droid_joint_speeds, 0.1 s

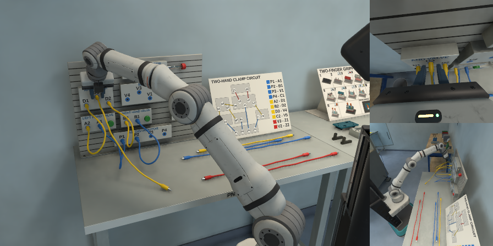R joints 20 38 42 -24 67 38, 743 -330 278, 37 -52 -77, -82 -58 0, 26. Torso joints 340. Base. Camera 149 679 606, 22 -90 -37, -97 -24 0

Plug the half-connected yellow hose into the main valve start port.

[-0.21, -0.28, 0.35, -0.32, 0.43, 0.82, 0.76, 0.000, 0.000, 0.000, 0.00]
